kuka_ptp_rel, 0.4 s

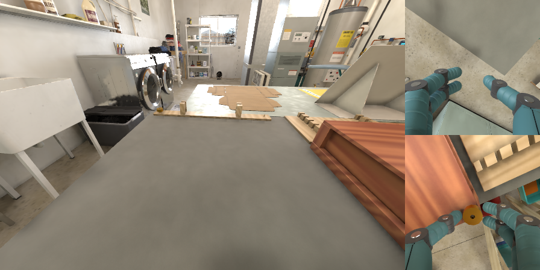R joints 50 125 -106 77 149 -51 -5, 90 -758 113, 1 0 -100, 52 -86 0, 30, tips 0 -24 146, 12 23 147, -12 23 147. L joints 99 62 -93 109 -85 71 -118, 436 173 111, 0 0 -100, -100 8 0, 31, tips 0 25 146, 12 -23 146, -12 -24 147. Torso joints 475. Base. Head -30 32. Camera 185 -45 249, 73 -42 -53, -50 -87 0

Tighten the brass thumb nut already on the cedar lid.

R: PTP_REL {A1 0.00, A2 -0.03, A3 0.02, A4 -0.08, A5 -0.06, A6 -0.13, A7 -0.35}
R: GRIP(22.5)
R: SET_thumb({thumb_x 0.0, thumb_y 5.1, thumb_z 0.0})
R: SET_index({index_x 0.0, index_y -5.1, index_z 0.1})
R: SET_middle({middle_x 0.0, middle_y -5.6, middle_z 0.0})
L: GRIP(30.7)
